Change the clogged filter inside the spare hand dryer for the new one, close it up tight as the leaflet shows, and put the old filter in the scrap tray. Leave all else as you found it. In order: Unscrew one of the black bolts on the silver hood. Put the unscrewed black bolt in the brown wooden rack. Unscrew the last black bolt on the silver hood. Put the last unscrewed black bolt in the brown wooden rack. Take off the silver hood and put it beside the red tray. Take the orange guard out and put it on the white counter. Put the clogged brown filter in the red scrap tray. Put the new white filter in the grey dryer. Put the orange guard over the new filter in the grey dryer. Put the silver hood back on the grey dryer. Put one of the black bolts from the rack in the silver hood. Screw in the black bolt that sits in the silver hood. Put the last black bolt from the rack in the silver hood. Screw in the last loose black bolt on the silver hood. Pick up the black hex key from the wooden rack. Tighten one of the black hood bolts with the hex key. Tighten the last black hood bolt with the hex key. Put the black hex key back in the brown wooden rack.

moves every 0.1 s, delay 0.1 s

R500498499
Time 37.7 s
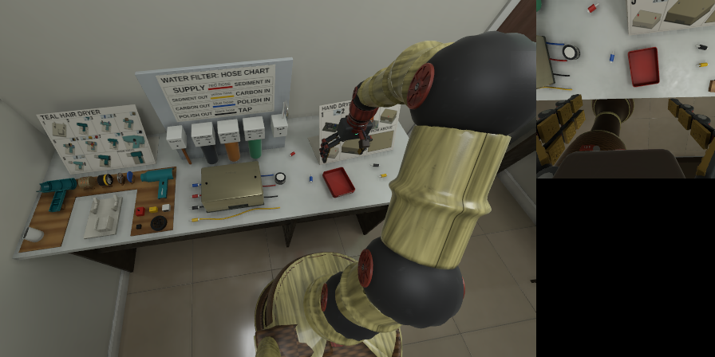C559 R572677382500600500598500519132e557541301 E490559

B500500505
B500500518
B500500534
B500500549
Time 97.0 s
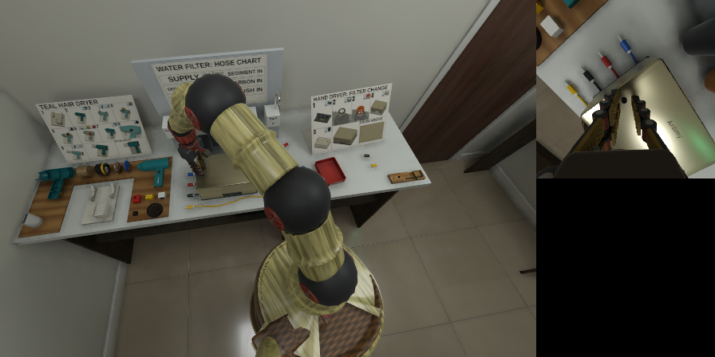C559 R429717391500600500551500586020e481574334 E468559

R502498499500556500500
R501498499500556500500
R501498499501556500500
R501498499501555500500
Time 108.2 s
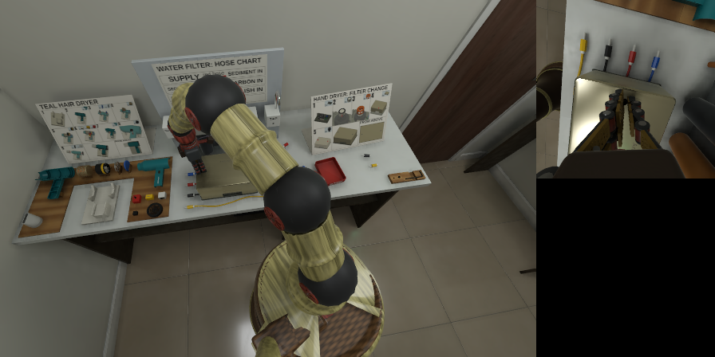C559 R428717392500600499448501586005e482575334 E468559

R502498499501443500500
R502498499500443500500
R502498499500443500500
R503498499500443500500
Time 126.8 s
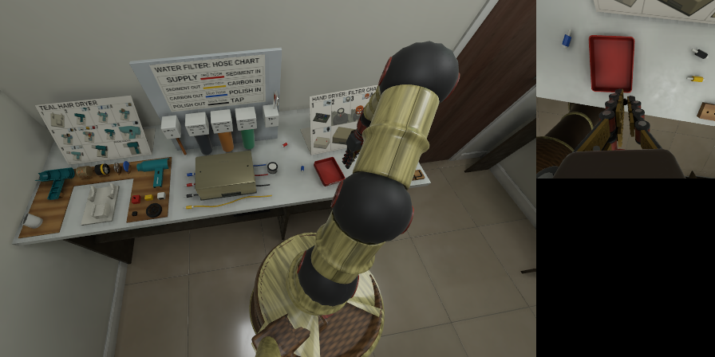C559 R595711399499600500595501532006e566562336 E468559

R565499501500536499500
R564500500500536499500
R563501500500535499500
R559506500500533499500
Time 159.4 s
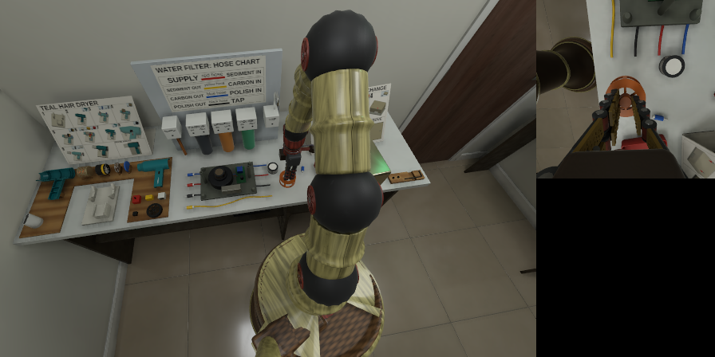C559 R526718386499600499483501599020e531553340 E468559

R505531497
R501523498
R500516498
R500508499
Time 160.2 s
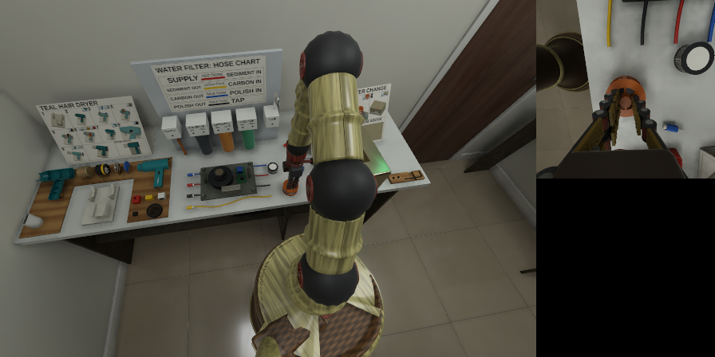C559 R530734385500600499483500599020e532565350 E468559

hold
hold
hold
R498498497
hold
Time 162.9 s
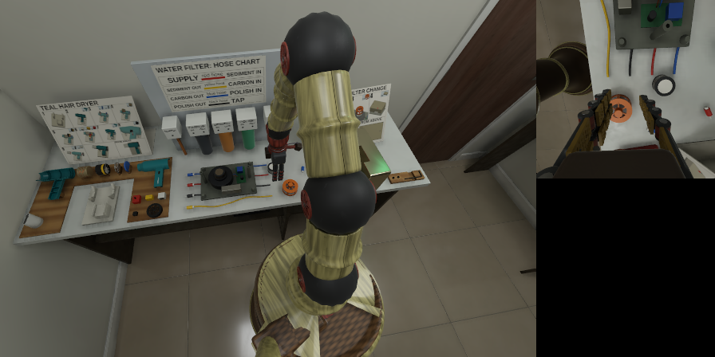C559 R509713388500600500483500599051e521552337 E468559

R439497507
R439500506
R441501505
R442500506
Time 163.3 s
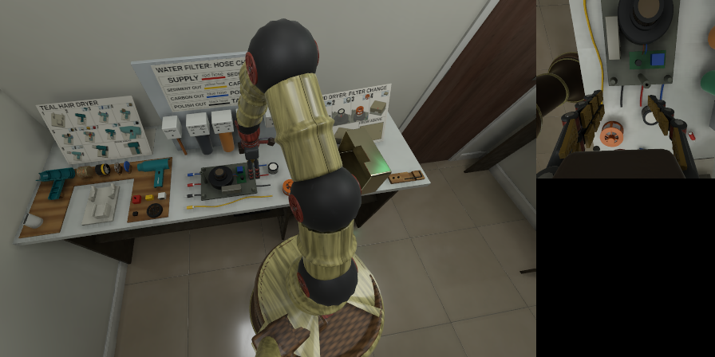C559 R484711391501600500483501599076e508554336 E468559

R442501507
R446504508
R453508507
R464511505
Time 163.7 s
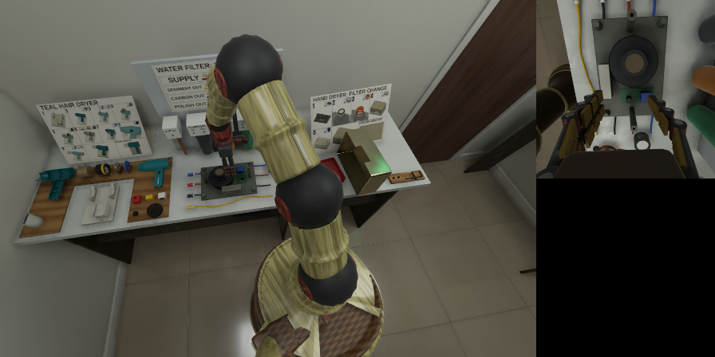C559 R459712394501600500483501599076e495561337 E468559

R476511504
R487510503
R495508501
R500506499
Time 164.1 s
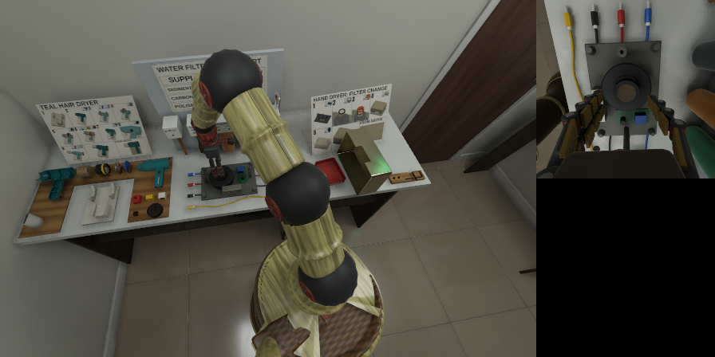C559 R447717395501600499483501599076e489567339 E468559

hold
hold
R501498500
hold
hold
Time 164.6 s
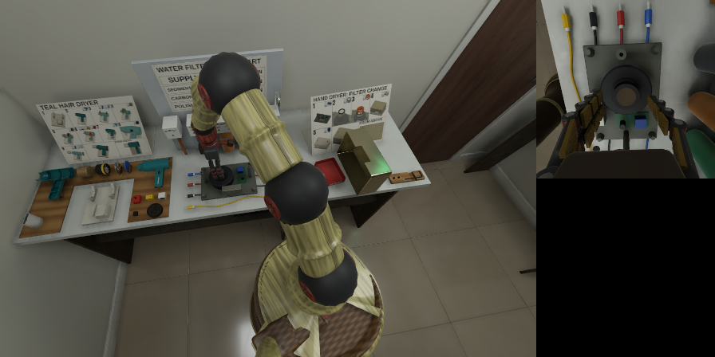C559 R447719395500600500483500599076e488568340 E468559

hold
R503498500
hold
R503498500
R502499500
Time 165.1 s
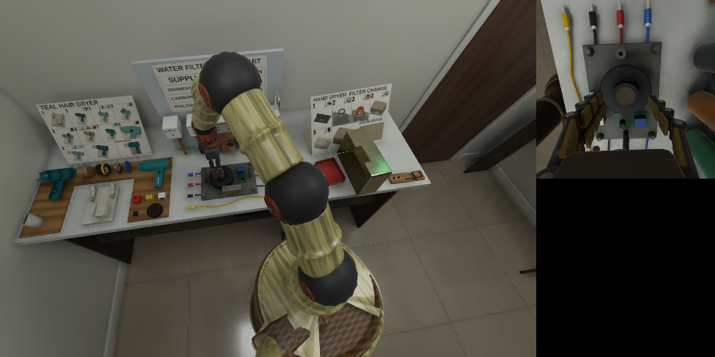C559 R447719396500600500483500599076e488568340 E468559

hold
hold
R501501499
R501505499
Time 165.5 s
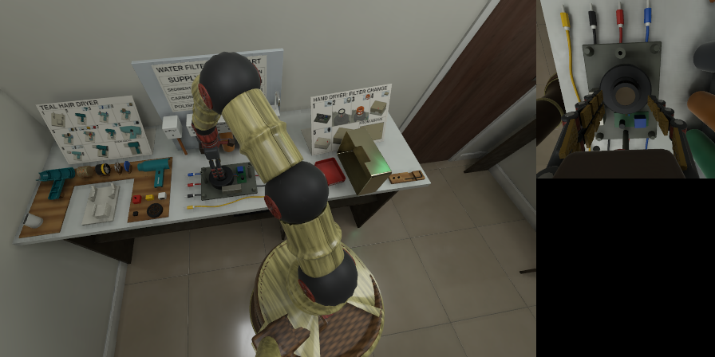C559 R447719396500600500483500599076e488568340 E468559

R501511498
R501515498
R501514499
R501509501
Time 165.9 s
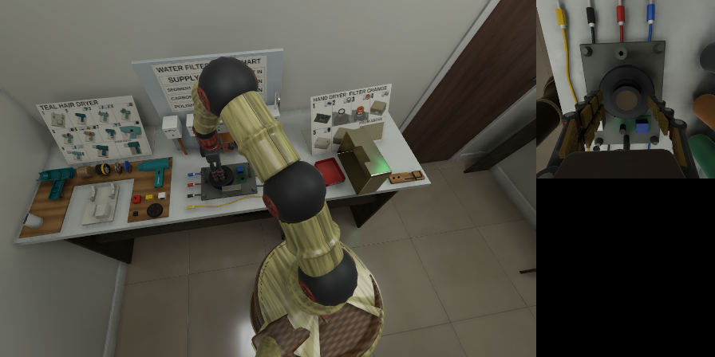C559 R447724395500600499483501599076e486571342 E468559

R502504500
hold
hold
R501498500500500500460
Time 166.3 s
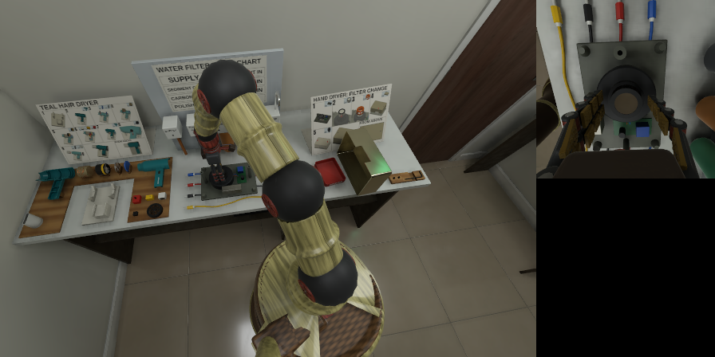C559 R447727395500600500483500599076e486573343 E468559

R501498500500500500460
R501498500500500500460
hold
hold
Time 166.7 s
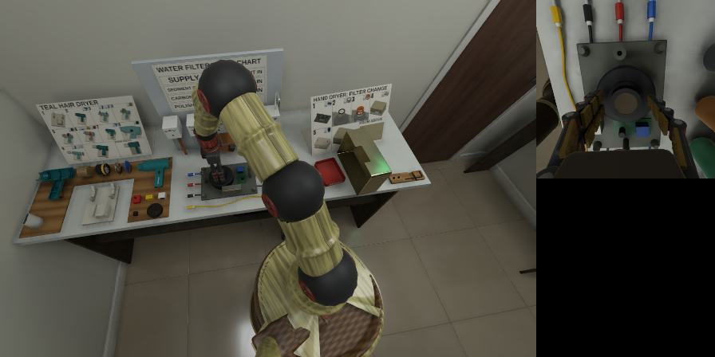C559 R447727395500600500483500599073e486573343 E468559

R501498499500500500460
R501498499500500500460
R502499500500500501460
R502499500500500501490
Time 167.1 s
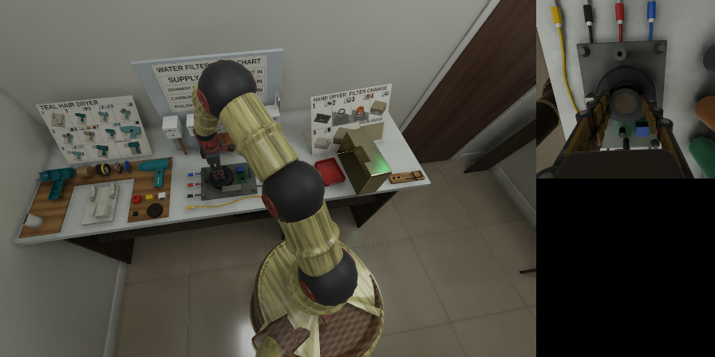C559 R447727395500600500483500599051e485573343 E468559

R502499500500500500490
R501499499500500500490
hold
hold
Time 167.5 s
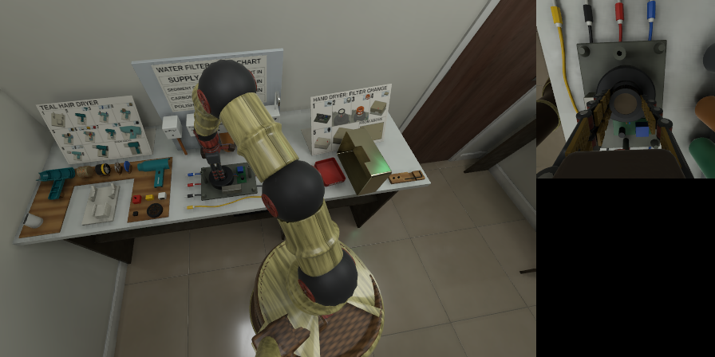C559 R447727396500600500483500599051e486573343 E468559

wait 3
R502496500
R502493500
R501487500
R502482499
R507476500500502500500
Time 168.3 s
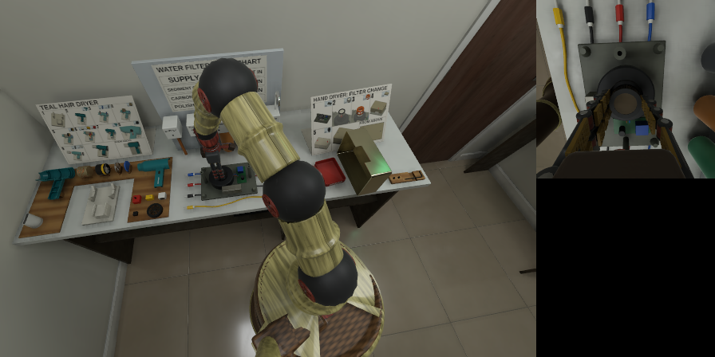C559 R447726395500600500483500599050e486572342 E468559

R515473501500504500500
R528473503500508500500
R540477503500511500500
R552483504499515500500
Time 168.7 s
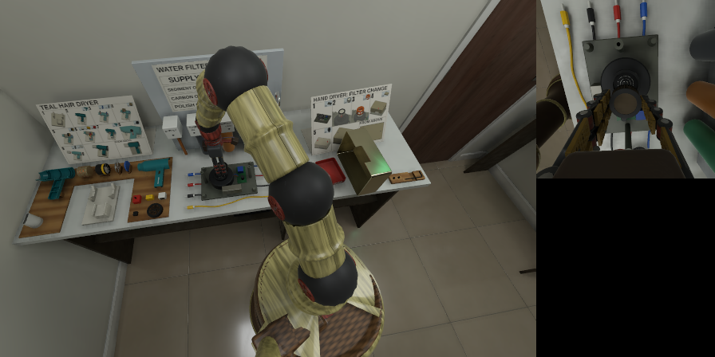C559 R453715396499600500490500599050e493564339 E468559

R560490504499518499500
R563495504500519499500
R562498504500519499500
R563498503500519499500
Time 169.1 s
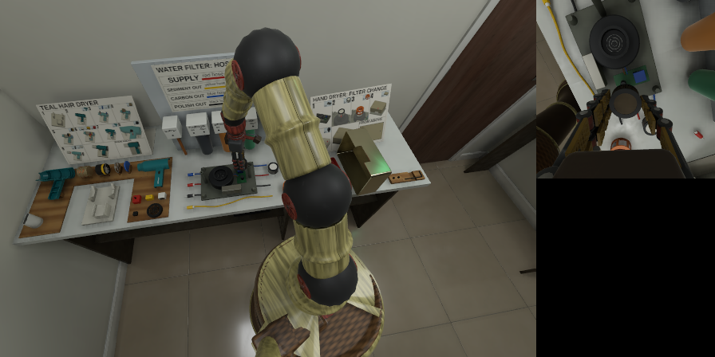C559 R476710398499600500515500599050e506557339 E468559

R565498504500520499500
R564498505500520499500
R564500504500519499500
R564500505500519499500
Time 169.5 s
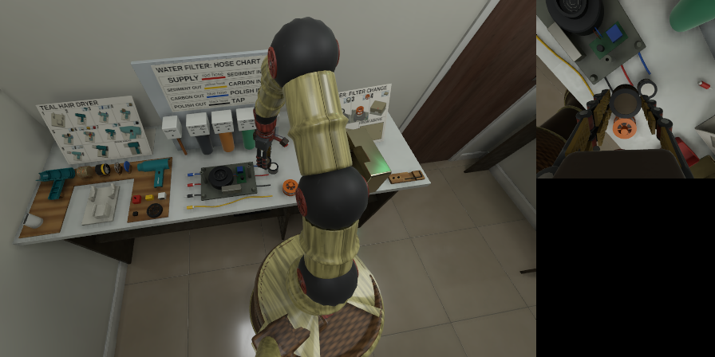C559 R503710401498600500543501590050e520555340 E468559

R565499504500520499500
R565499504500520498500
R565499504500519498500
R564500504500519499500
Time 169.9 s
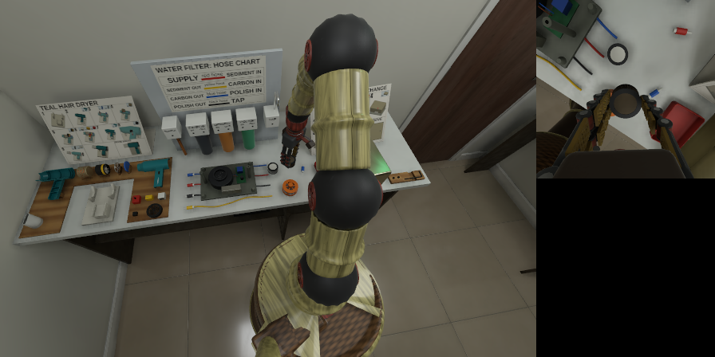C559 R527710403498600500564501577050e534554341 E468559

R563501504500519499500
R560506504500518498500
R555512503500517498500
R548520503501515499500
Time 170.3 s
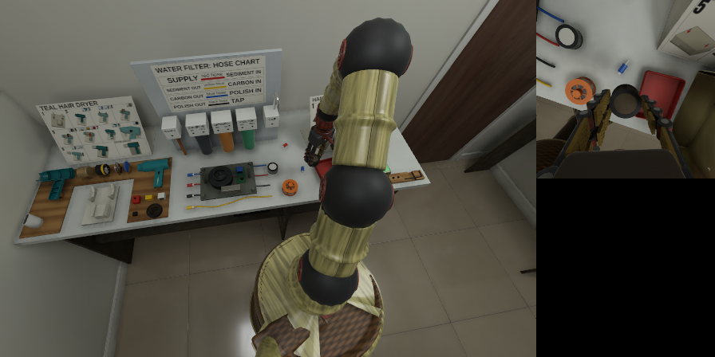C559 R557712405498600500585502553050e548557344 E468559

R541526503501513499500
R532532501500510499500
R524535501500507499500
R514534500501504499500
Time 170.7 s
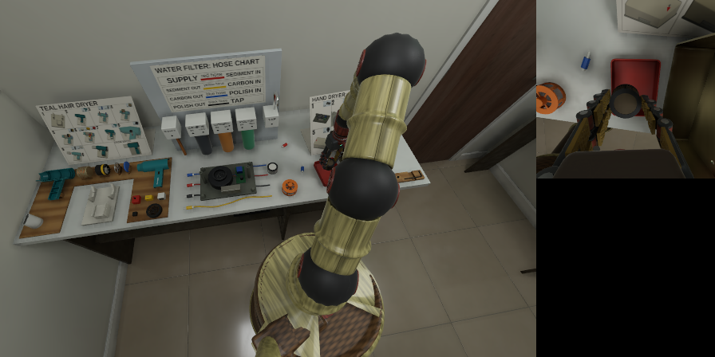C559 R575723407498600499594502535050e559566350 E468559

R505530500501502499500
R501522499
R499515498
R499508498
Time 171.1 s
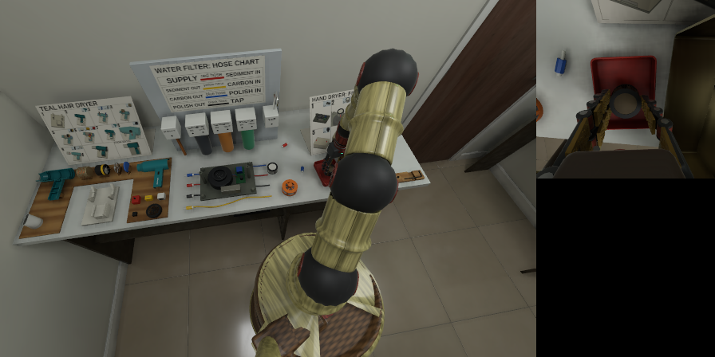C559 R579737407499600500595501531050e563576355 E468559

R500504498
R500501499
hold
hold
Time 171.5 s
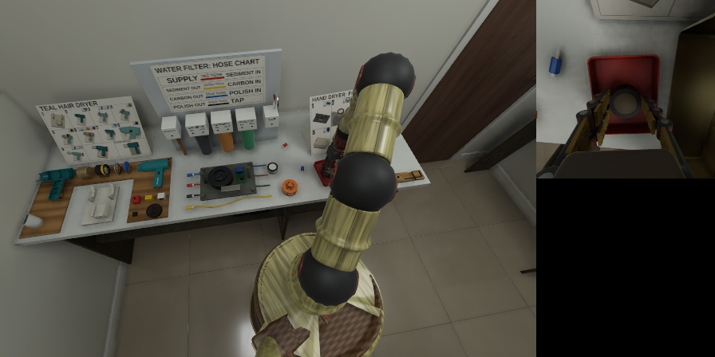C559 R579739407499600500595501531050e564578357 E468559

R499499499500500500514
hold
hold
hold
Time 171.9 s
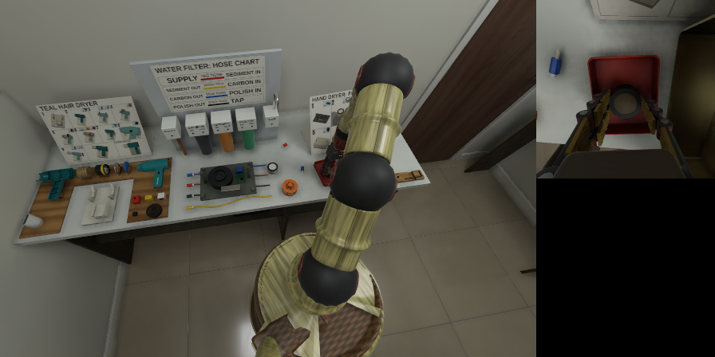C559 R579739407500600500595501531050e563578357 E468559

R500499499
hold
hold
hold
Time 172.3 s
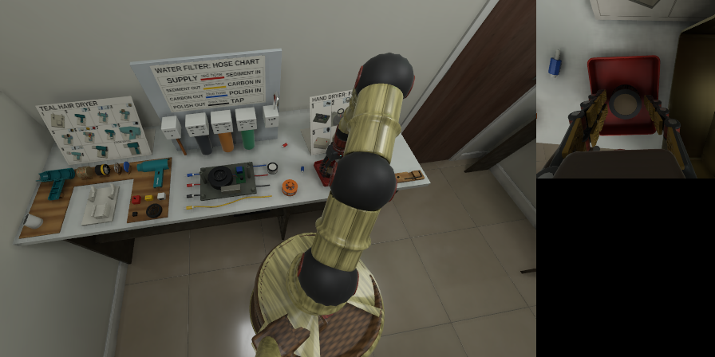C559 R579740407499600500595501531065e563578357 E468559

R500495498
R500491498
R498483499501499500500
R495475499501498500500
R488466499500494500515
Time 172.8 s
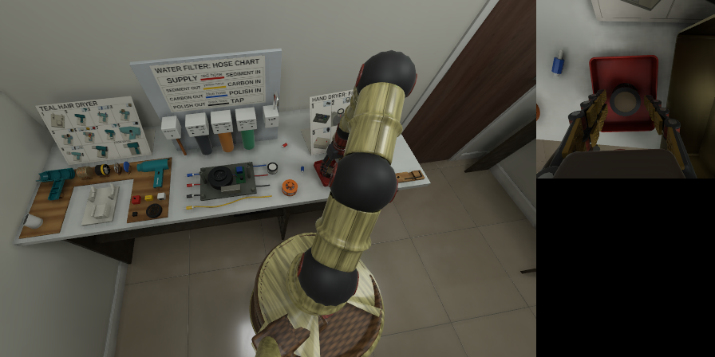C559 R579736407499600500595501532065e563576355 E468559

R479461498499488500500
R468461501500481500500
R456466503500475500500
R447473505499470500500
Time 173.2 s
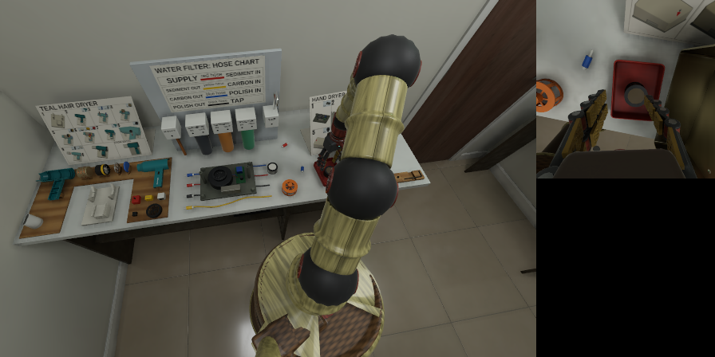C559 R570721407500600501588500547066e555564349 E468559

R441480504499467500500
R439488503500465501500
R439496501500463501500
R440503501500464501500
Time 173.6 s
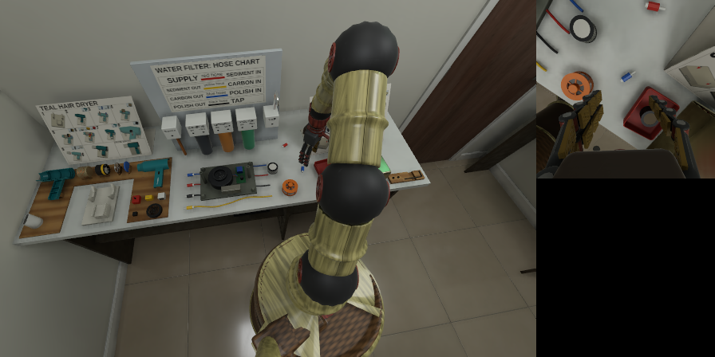C559 R546713410500600500556500583080e542559346 E468559

R440509503500466501500
R445516504500469501500
R453523504500473501500
R464527502500479501500
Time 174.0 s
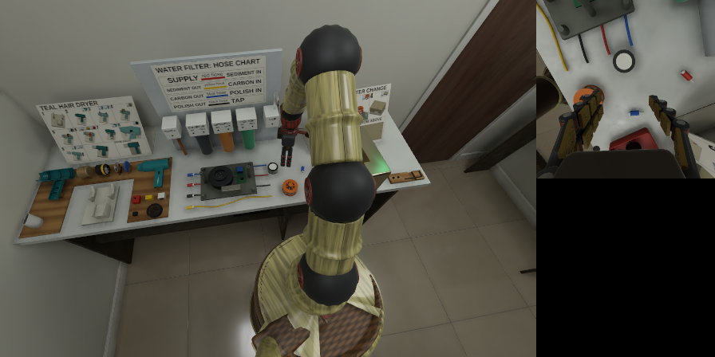C559 R524716411500600500514500599080e528562349 E468559

R474526501500485501500
R485521499501491501500
R493514499
R498507498
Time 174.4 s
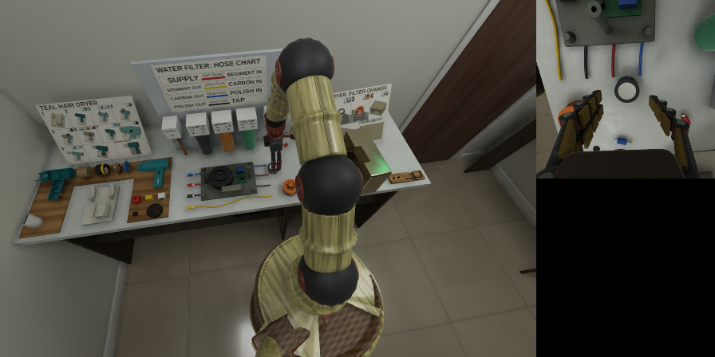C559 R510728412501600499484501599080e521570353 E468559

R500502499
hold
hold
hold
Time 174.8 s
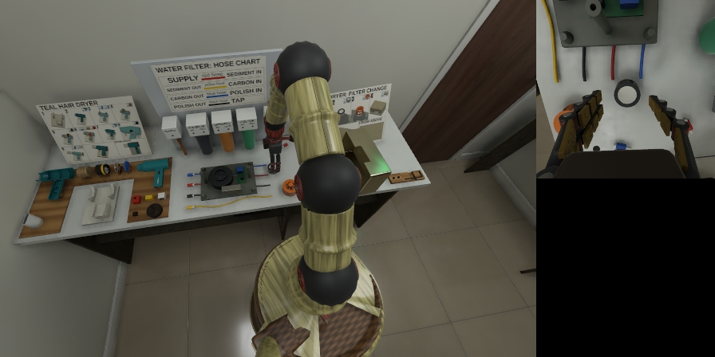C559 R509730412500600500484500599080e521572355 E468559

hold
R500498498
R499498497
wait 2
R499498499
hold
R500499499
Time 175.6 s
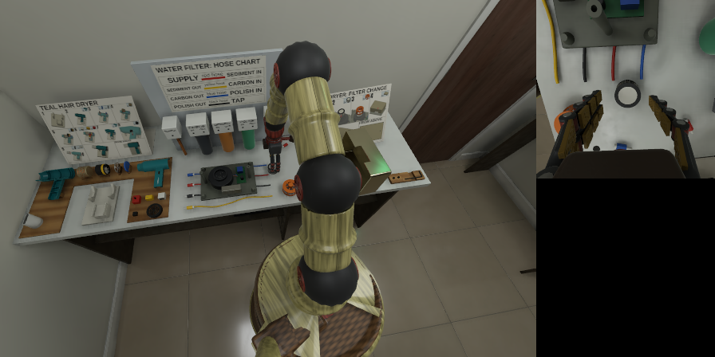C559 R509730411500600500484500599080e521571355 E468559

R500503499
R500508499
R500514500
R500518501
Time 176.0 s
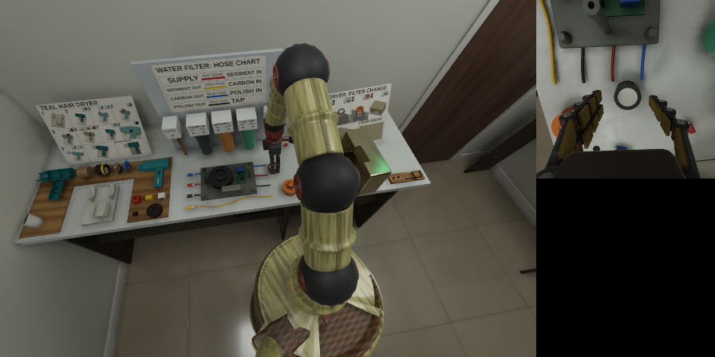C559 R509733412500600500484500599080e520573356 E468559

R501517501
R501512500
R501504500
hold
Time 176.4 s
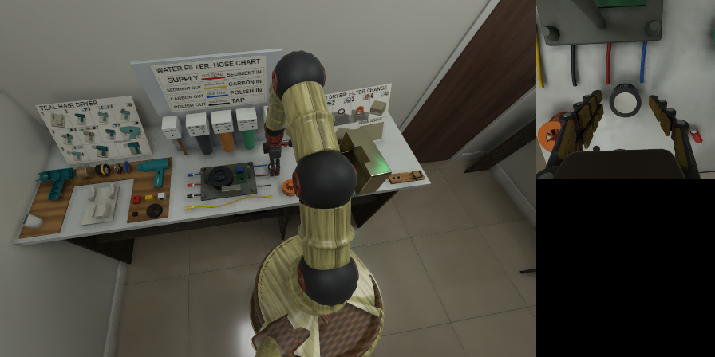C559 R509740412500600499484500599080e520579359 E468559

hold
R499498498500500500460
R499499499500499500460
R500499499500499500460
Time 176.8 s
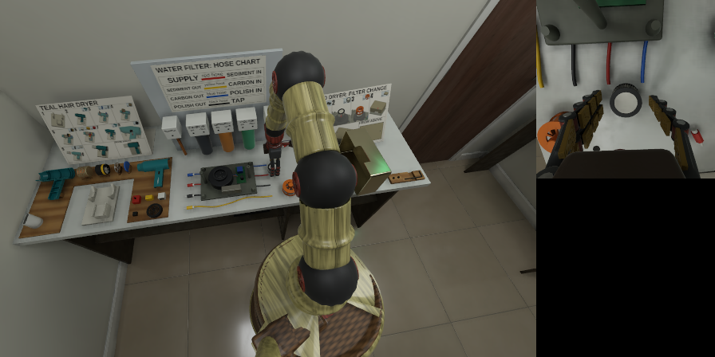C559 R509740412500600500484500599080e520579359 E468559

R500498499500500500500
R500498498500501500460
R500498498500500500460
R500498498500500500460
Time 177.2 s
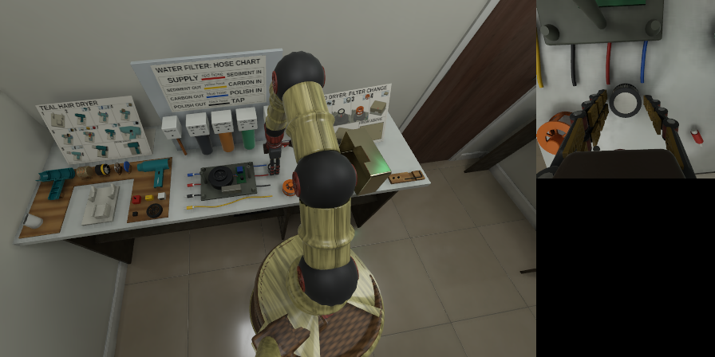C559 R509740412500600499483501599062e520579359 E468559

R500498499500500500460
R500498499500500500490
R499498499501500500490
R499498499501500500490
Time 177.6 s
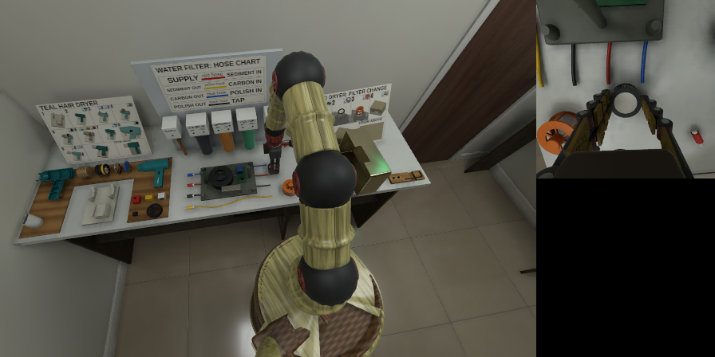C559 R509740412500600499483501599051e520579359 E468559

R500498498500500500500
hold
hold
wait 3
R500494499
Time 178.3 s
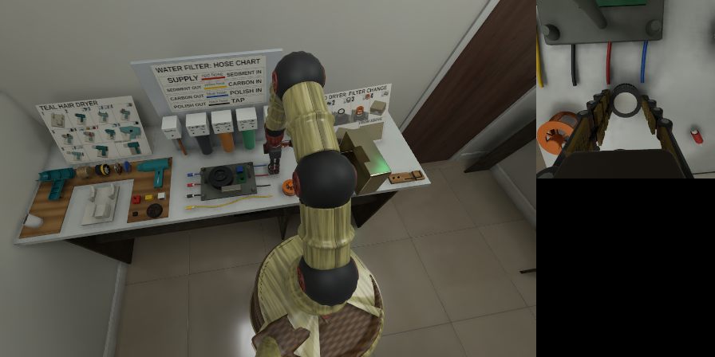C559 R509740412500600500483500599051e520579359 E468559

R500488499
R500480499
R499474498
R496466498
